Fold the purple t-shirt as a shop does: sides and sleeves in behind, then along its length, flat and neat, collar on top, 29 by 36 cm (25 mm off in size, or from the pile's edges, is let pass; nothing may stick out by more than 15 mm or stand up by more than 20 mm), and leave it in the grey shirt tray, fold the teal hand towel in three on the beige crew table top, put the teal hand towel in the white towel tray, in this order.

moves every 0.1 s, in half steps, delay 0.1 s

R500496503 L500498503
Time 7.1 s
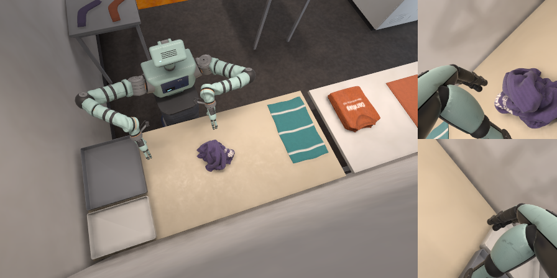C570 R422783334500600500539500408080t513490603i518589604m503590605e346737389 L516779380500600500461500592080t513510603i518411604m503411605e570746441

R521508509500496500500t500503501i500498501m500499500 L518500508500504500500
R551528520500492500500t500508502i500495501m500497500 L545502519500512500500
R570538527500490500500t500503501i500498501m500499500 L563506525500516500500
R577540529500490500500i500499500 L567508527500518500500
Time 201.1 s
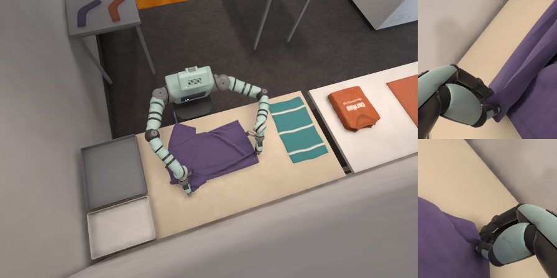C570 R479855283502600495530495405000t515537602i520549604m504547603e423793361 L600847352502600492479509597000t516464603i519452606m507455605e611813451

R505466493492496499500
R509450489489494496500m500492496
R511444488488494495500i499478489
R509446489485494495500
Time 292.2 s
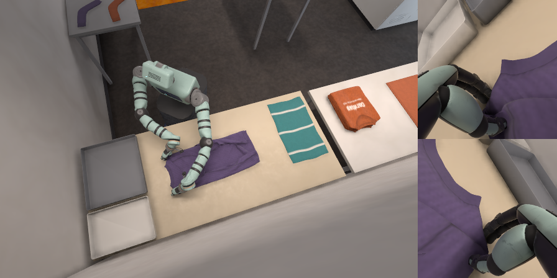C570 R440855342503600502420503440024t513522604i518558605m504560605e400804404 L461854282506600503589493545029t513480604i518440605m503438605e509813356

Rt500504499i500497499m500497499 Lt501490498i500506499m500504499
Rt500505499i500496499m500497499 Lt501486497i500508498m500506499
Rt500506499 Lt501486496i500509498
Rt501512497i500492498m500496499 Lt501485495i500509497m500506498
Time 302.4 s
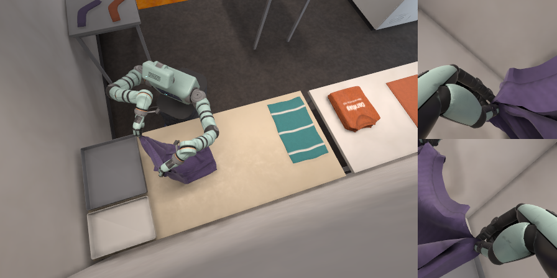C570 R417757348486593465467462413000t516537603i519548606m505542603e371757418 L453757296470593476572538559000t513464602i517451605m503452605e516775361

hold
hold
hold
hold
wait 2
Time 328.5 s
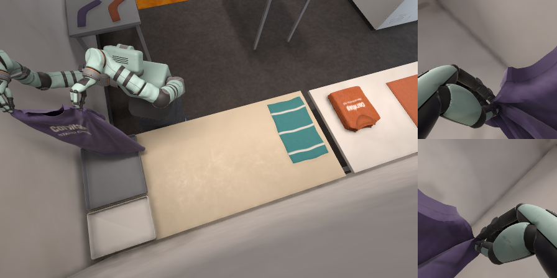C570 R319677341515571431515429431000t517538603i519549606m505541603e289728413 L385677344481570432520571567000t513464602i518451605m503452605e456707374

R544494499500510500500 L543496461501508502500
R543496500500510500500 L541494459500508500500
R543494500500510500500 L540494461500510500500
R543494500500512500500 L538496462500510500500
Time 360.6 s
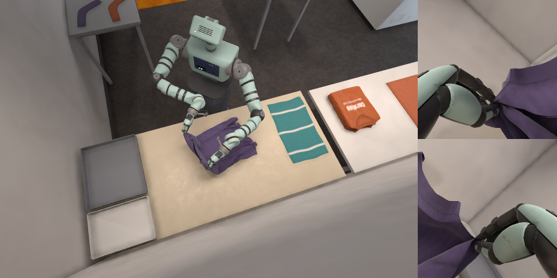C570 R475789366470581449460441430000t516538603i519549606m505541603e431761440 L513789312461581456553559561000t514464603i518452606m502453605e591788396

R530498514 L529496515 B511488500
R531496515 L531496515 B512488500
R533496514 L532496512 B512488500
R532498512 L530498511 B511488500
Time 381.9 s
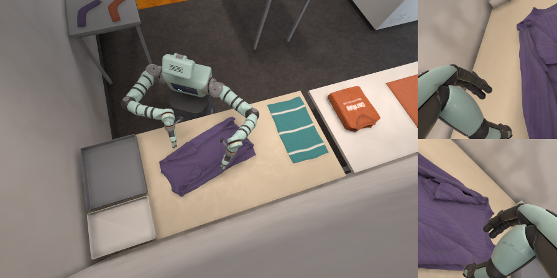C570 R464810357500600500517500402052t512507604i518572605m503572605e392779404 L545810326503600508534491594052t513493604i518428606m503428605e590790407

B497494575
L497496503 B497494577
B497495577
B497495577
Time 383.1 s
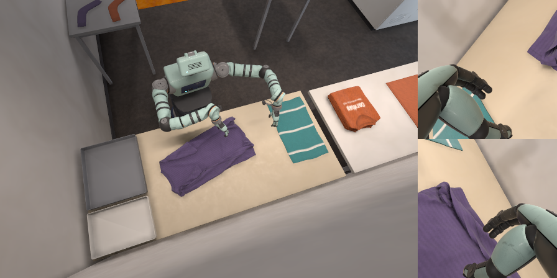C570 R540810379500600500573500431052t512507604i518572605m503572605e452779374 L624810403498600509471491595052t513493604i518428606m503428605e611790490

B499499517
B500500507
hold
hold
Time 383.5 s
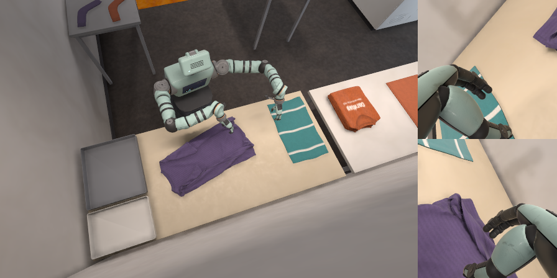C570 R544810381500600500575500434052t512507604i518572605m503572605e455779373 L627810408498600508468491594052t513493604i518428606m503428605e611790494

hold
hold
R481502484500502500500i500499500 L481502493499498498500m500501500
R466508463500506500500m500499500 L464508483499494498500t500499500i500501500
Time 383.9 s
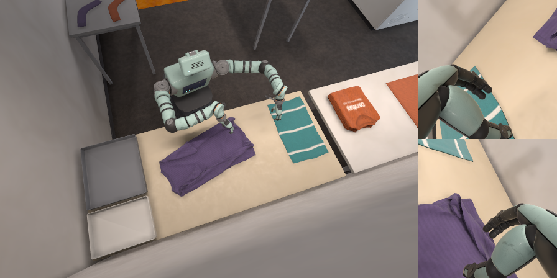C570 R543810380500600500575500433052t512507604i518572605m503572605e454780373 L626810407498600508468491594052t513493604i518428606m503428605e611790494

R459512456500508500500 L459508480497492500500
R459510456500508500500t500501500i500499500 L459508480497494500500m500501500
R461510457500506500500 L459510483497494500500
R462510459500506500500m500499500 L459510483497494500500t500499500i500499500
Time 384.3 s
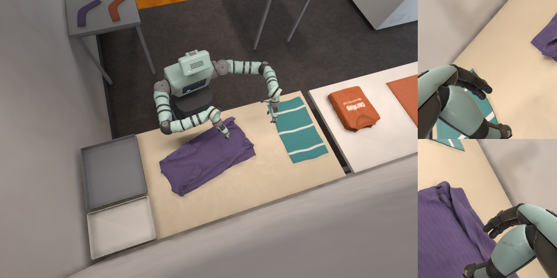C570 R535813370500600500571500429051t512507604i518571605m503571605e445782370 L618813402498600507463493593051t513492604i518429606m503429605e611791491

R462510459500508500500 L460508481499494498500i500501500
R462510456500508500500t500501500i500499500 L460508481499494498500m500501500
R462510456500506500500 L460510481497494500500t500495500i500502500m500502500
R461510457498506501500t500502500 L460510481497494500500t500499500m500501500
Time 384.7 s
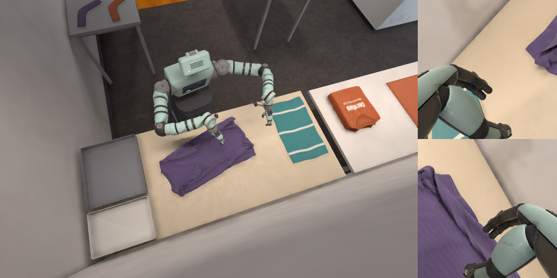C570 R526817359500600501567500426049t513508604i517570605m503570605e437785369 L609817397498600505458495591048t513491604i518430606m503430605e611793487

R461508457498508501500i500499500m500499500 L460510481497494500500
R461510457500508500500m500500501 L460508481497494500500t500501500m500501500
R462510459500506500500m500499500 L460510481499494498500
R462510459500506500500 L460510481497494497500
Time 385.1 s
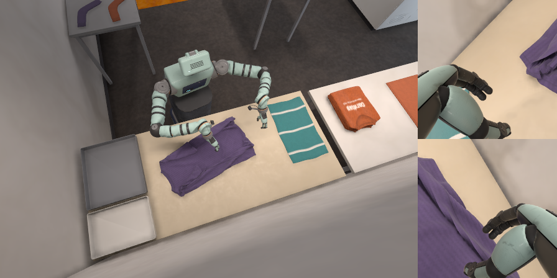C570 R519819350500600500563500422048t513509604i517569605m503570605e429788368 L601819393499600503454496589047t513490604i518431606m503431605e610794481

R462510459499508498500i500499500 L460508481496494498500i500501500
R461510457500508500500 L460508481497494500500t500499500m500501500
R462510456500506500500t500505500i500497500m500499500 L460510481497494500500t500495500i500502500m500502500
R464510457500506500500t500501500i500499500m500498500 L462510483499494498500t500499500i500500499m500501500
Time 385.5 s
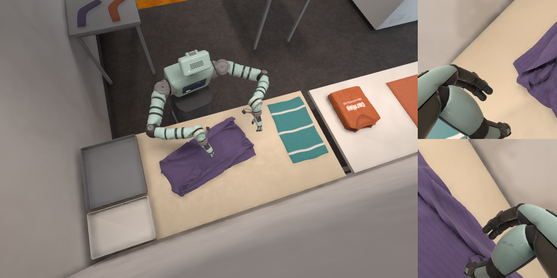C570 R510822339500600500558500419045t513510604i517568605m503569605e423790368 L592822388500600501449499586045t513489604i518432606m503432605e608796475

R462510459498508501500t500504500i500497500 L462510483497494500500i500501500
R466508463498506501500t500499500i501500500 L464508483497494500500
R478504477 L477504491
R492500494499502498500i500501500
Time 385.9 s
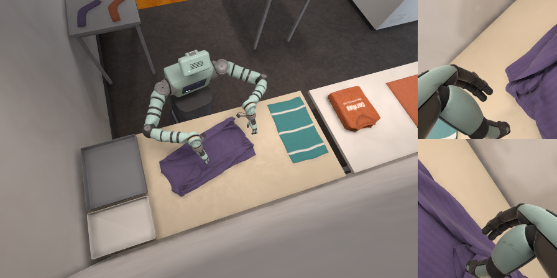C570 R504825331500600500555500417042t513512604i518567605m503568605e419791369 L585825384500600500446500584044t513489604i518432606m503432605e606797469

R500496503
R501496504500500500500
R500496503
hold
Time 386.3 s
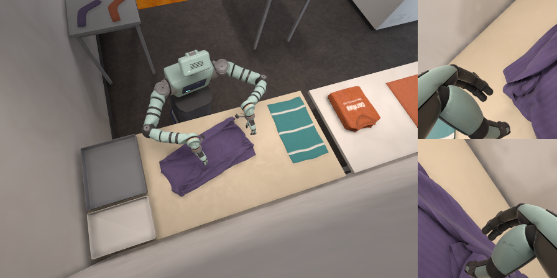C570 R503825331500600500555500416043t513511604i518567605m503568605e418792369 L585825384500600500446500584044t513489604i518432606m503432605e606797469

hold
hold
R501496504 L500496503
L503496503
R501496504
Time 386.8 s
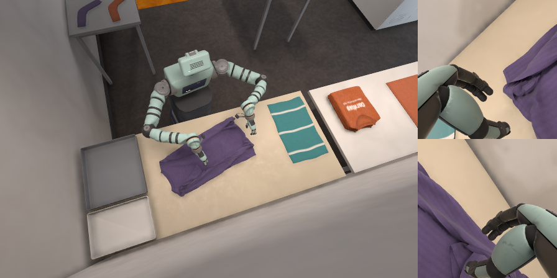C570 R504825331500600500555500416043t513511604i518567605m503568605e419791369 L585825384500600500446500584044t513489604i518432606m503432605e606797469

hold
hold
hold
R513510494497500500500 L508510485
R528522489496500498500t500499500i500501500m500501500 L517522467
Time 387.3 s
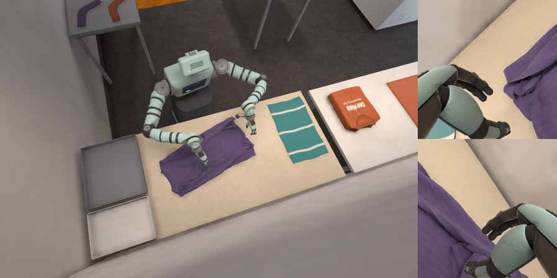C570 R505826331500600499555499416043t513511604i518567605m503568605e420792369 L586826383500600500446500584044t513489604i518432606m503432605e606798468

R531524487496500498500 L518526463
R531524487495500497500i500501500 L518524466
R528524489 L515522469
R525522492496500495500i500501500m500501500 L514522470i500499500m500499500
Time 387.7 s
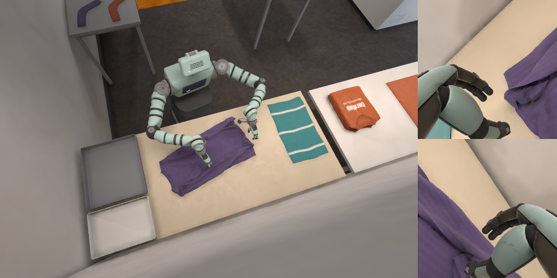C570 R512831327502600497555497416045t512510604i518568605m503568605e426797368 L590832375500600501446499584044t513489604i518432606m503432605e604802463

R520522493495500497500 L513522473
R519522492495500497500t500499500i500501500 L512522477
R518522493 L510520481
R513522494496500498500t500499500i500501500m500501500 L510520484t500501500
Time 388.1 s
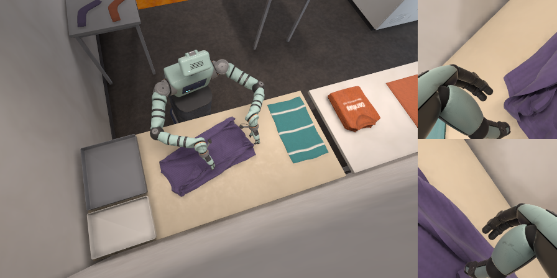C570 R517837325504600494555493417046t512510604i518569605m503569605e430800368 L594837369500600501446499584045t513489604i518432606m503432605e601806460

R510522497495500497500 L507520486
R506520498 L505520490
R503520497497500497500 L502518496
R503522497 L502518496
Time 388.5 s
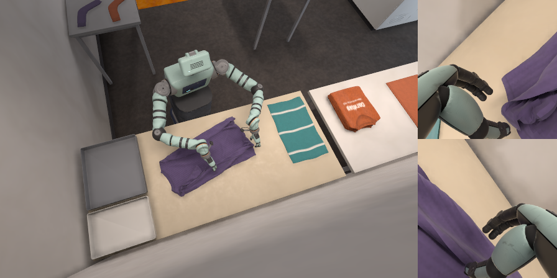C570 R519843324506599492554490417047t512509604i518570605m503570605e432804369 L595843366500600500446500584045t513490604i518432606m503432605e600808458

R503520497 L502518496
R500518497 L502516499
R499520498 L500516500
R500520500 L500516500
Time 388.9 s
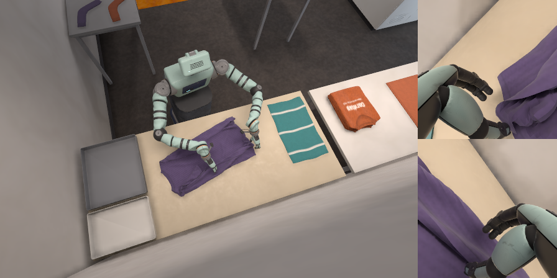C570 R520849323506599491554490417047t512509604i518570605m503570605e433807369 L596848365500600500446500584045t513490604i518432606m503432605e599811458

R500518500 L500514500
R500516500 L500514500
R498510501
hold
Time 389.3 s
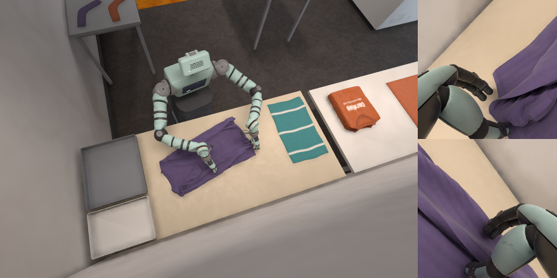C570 R520853322506599491554490417047t512509604i518570605m503570605e433809369 L596851365500600500446500584045t513490604i518432606m503432605e599813458

hold
hold
Rt500503500i500498500m500499500 L496498501t500497500i500501500m500501500
Rt501510500i500494500m500497500 L494498500t500490499i500506499m500503499
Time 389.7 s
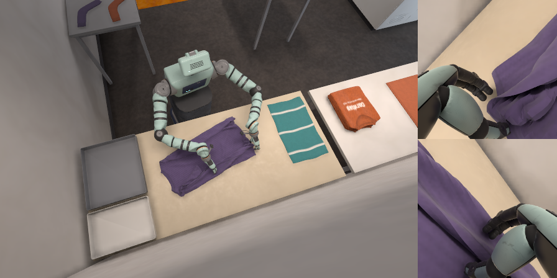C570 R520853322506599491554489417047t512510604i518569605m503570605e433809369 L596851364500600500446500584045t513489604i518432606m503432605e599813458

Rt500503500i500496500m500496500 L494498500t500496500i500504500m500504500
Rt501512499i500492500m500495500 Lt501488498i500508499m500505499
Rt500498500i500500501m500498500 L496496501t500502500i500500501m500501500
Rt500499500i500499500m500498500 Lt500495500i500504500m500502500
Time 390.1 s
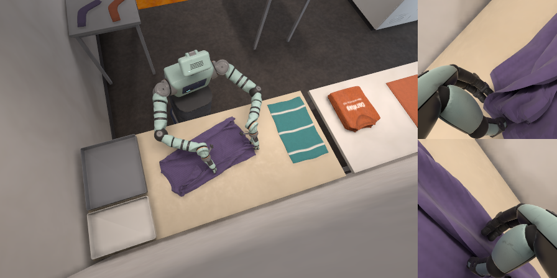C570 R520853322506599491554489417034t513517604i518564606m503565605e433809369 L595851364500600500446500584032t513481604i518438606m504436605e598813457

Rm500498500 Lt500490499i500508499m500504500
Rt500501500i500497499 L498498501t500500501i500502500m500504501
Rt500503500i500497500 Lt500497500i500505499m500502500
Rt501514497i500490498m500496499 Lt501491497i500509498m500505499
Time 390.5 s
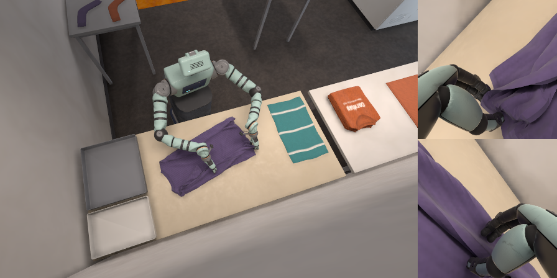C570 R520853322506599491554489417033t513517604i518561605m503563605e433809369 L595851364500600500446500584024t513478604i518443605m504440605e598813457

Rt500501500i500499500m500499500 Lt501489497
Rt500510498i500494499m500495499 Lt500492498i500505499
Rt501519494i499488496m500491498 Lt500499500
R500498503t503530487i499480492m500488496 Lt500499500i500501500m500501500
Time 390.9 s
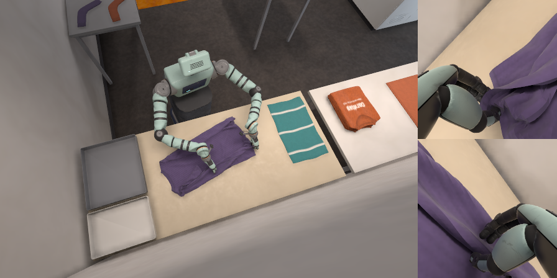C570 R520853322506599491554489417013t513529602i517553603m503558604e433809369 L595851364500600500446500584008t514468602i518451603m504444604e598813457

Rt503525489i499483494m500489497 Lt500494498i499505499m500503499
Rt502515493i500488496
Rt502516493i500486496 Lt501492498i500505499m500504500
Rm501494499 Lt502486494i500510496m500506499
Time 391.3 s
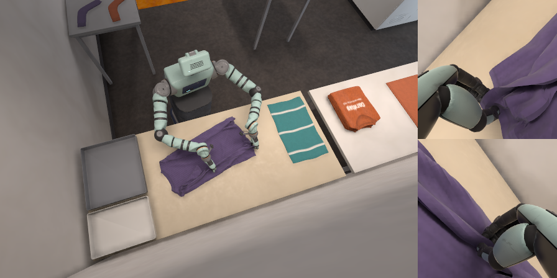C570 R520853322506599491554489417000t513537601i517549604m503550602e433809369 L595851364500600500446500584002t513465601i517453604m504448604e598813457

Rt503518491i500484494m501493499 Lt502482491i500513494m500507498
Rm500493498 Lt503478488i499517492m500507497
Rt503521489i499482492m500492497 Lt503477488i498518492m500506498
R498498501t502523488i497481491m500491496 Lt503476487i498519491
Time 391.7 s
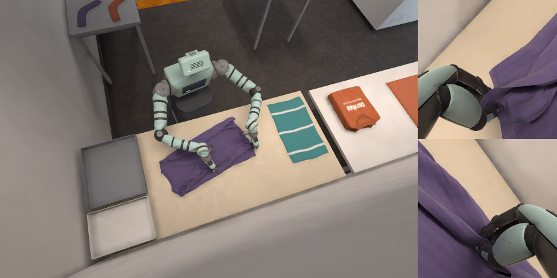C570 R520853322506599491554489417000t514538601i520548604m503547603e433809369 L595851364500600500446500584000t513464601i517452604m503453602e598813457

Lt504475486i499521490m500505498
Rt504523487i498479490m501492497 Lm501506498
Lt504474485i499522489
Rt505524486i499478489
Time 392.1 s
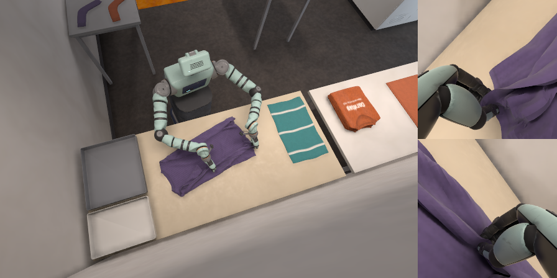C570 R520853322506599491554489417000t513538601i517548605m504546603e433809369 L595851364500600500446500584000t513464602i518453605m504455602e598813457

Ri499478489m500491496 Lt504473485i498522489m500506498
Li498523489
Lt504473484
R497494503t504525485i498477488 L497494503t504472484i498524488m500507497
R498492504 L498492504t504471483
R497488505 L497488505
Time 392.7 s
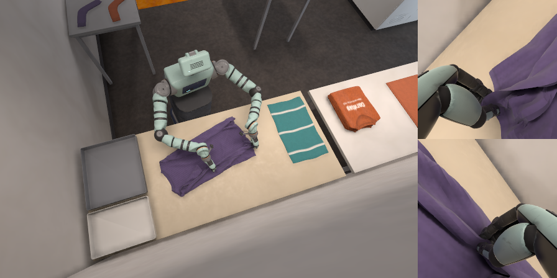C570 R520853322506599491554489417000t513538601i518548605m504546604e433809369 L595851364500600500446500584000t513465603i517453605m504456603e598813457

R497484505 L498484507i498524487m500507496
R495480507 L497480508t504470482
R495478507 L495478510
R497476508 L496474511
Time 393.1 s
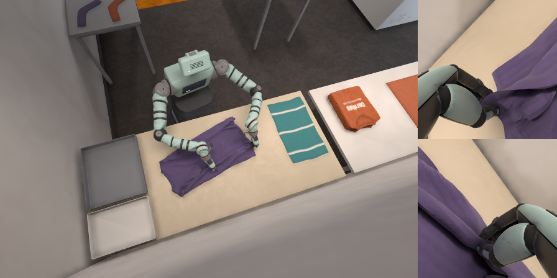C570 R519849323506599491554489417000t513538601i518547605m504546604e432808369 L595847366500600500446500584000t514464603i518453605m503456603e599811458

R495474510 L496474511
R495482507
L498492504
hold
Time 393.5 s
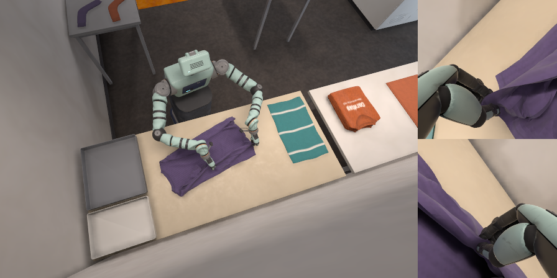C570 R519846324506599491554489417000t513538601i518547605m504546604e431806369 L594844367500600500446500584000t514464603i518453605m503456603e600810459

hold
hold
hold
R497490503503500503500 L498490504501498502500
R497486503505500503500 L498482510504498502500
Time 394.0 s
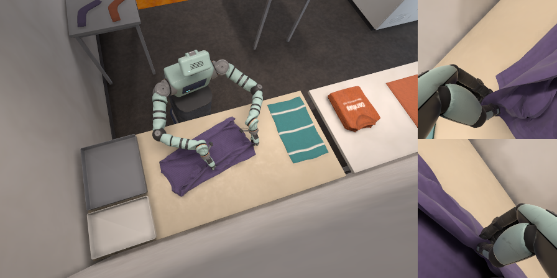C570 R519846324505600492555491417000t513538601i518547605m504546604e431806369 L594844367500600500445499584000t514464603i518453605m503456603e600809459

R498484504505500503500 L496480511504500502500
R497484505505500503500 L496480511504502502500
R497484505507500505500 L496478511503500503500
R497484503507500505500 L498478510503500503500
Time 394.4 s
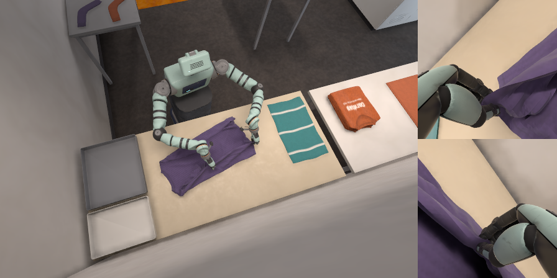C570 R518843325502600498555497416000t513538601i518547605m504546604e433803368 L594840369498600503445496584000t514464603i518453605m503456603e601807459

R497484503505500503500 L498480510504500502500
R497484505505500503500 L498480513504500502500
R495484504505500503500 L498480513504500502500
R497484503505500503500 L498480510504500502500
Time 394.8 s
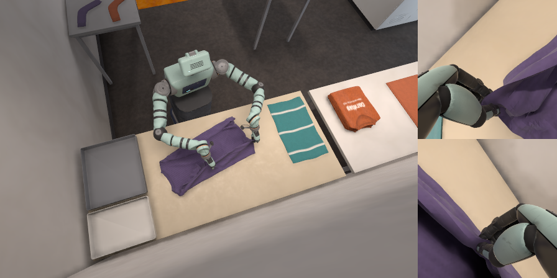C570 R518840325499600502555502416000t513538601i518547605m504546604e434801368 L593836372496600507446492584000t514464603i518453605m503456603e601804460

L497486505503500503500
hold
hold
R498496504
hold
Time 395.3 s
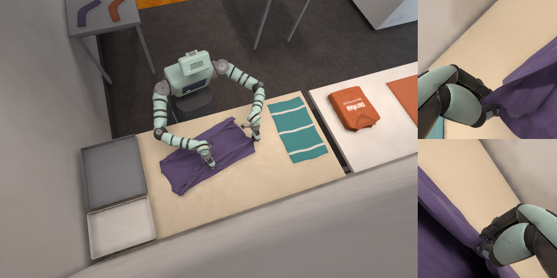C570 R518839325499600503555503416000t513538601i518547605m504546604e434800368 L593835372495600507446491584000t514464603i518453605m503456603e602803460

hold
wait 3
L498496504
R497500503503500503500 L493500511503500500500
R495504504505500503500 L488504520505500503500
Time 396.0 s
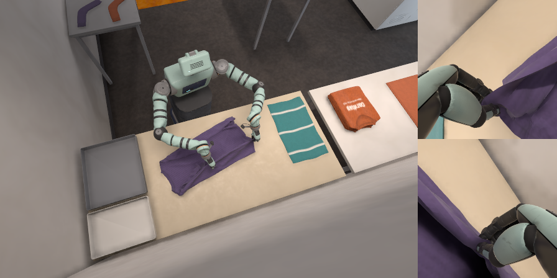C570 R517840326497600504555505417000t513538601i518547605m504546604e435800368 L592836373495599509446490583000t514464603i518453605m503456603e602803460

R497504505505500503500 L488504523507500505500
R497504505505500503500 L490504522507500505500
R497506505505500503500 L488506520507500505500
R497506505505500503500 L489508518507500505500
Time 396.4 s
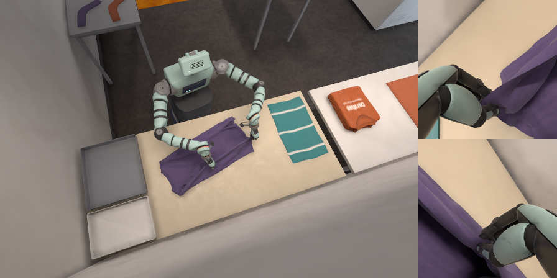C570 R517842326495600508555510417000t513538601i518547605m504546604e436801368 L590837377492599513446484583000t514464603i518453605m503456603e603803462

R495506504505500503500 L490508516507500505500
R495506504504500505500 L490508516507500505500t504470482
R497506505504500505500 L490510516507500505500
R497506505505500503500 L493510514505500503500
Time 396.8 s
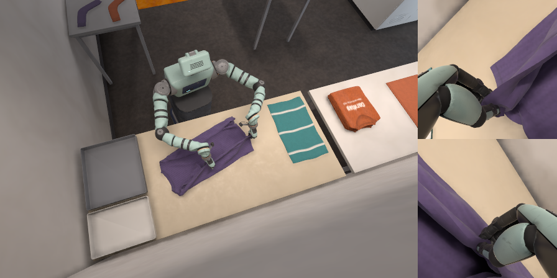C570 R516844327492599512554514417000t513538601i518548605m504546604e437801368 L588840381488598518447478582000t514464603i518453605m503456603e603804463

R497508503505500503500 L492512512505500503500
R497508503505500503500 L492512512508500503500i497525487
R497508505505500503500 L492512512508500503500
R497508505505500503500 L492514512505500503500
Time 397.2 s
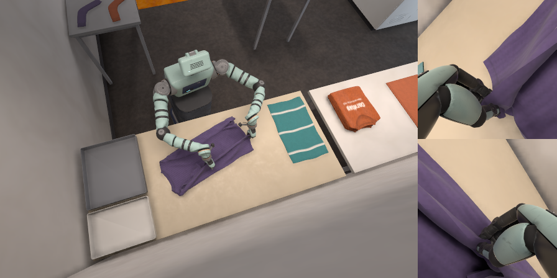C570 R516846328489598516554520418000t513538601i518548605m504546604e439802369 L587844383485596523447473581000t514465603i518454606m503456603e603805463

R498508504505500503500 L493516511505500503500
R497508503505500503500 L494516508507500505500t504469482
R497510503504500505500 L494518508507500505500
R498510504504500505500 L495516507505500503500m501507497
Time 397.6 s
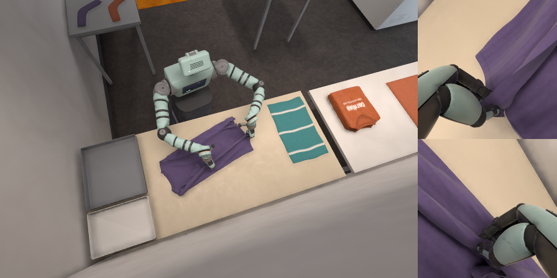C570 R515849328486597521553525419000t513538601i518548605m504546604e440803369 L585849385482594528448467579000t514465603i518454606m504456603e603806463

L497508505
R497498503
Lt504469481
hold
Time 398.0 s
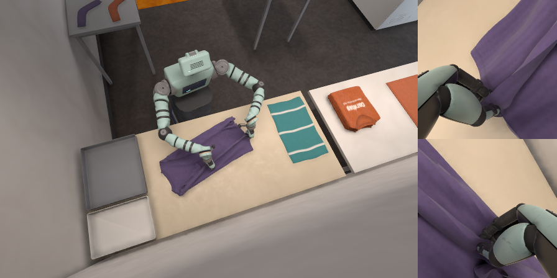C570 R515850328486597521553526419000t513538601i518548605m504546604e441803369 L585849386482594529449466579000t514465603i518454606m505457603e603807463

hold
Lm499507496
Rt504525486i498478489 Lt504469482
R498496504497500497500t503517492i498484493m500494498 L497498503496500498500t502478489i498518492m499504498
R497496505496500495500t501501500i499496498m500501500 L495498504493500495500t500494497i499506497m500498500
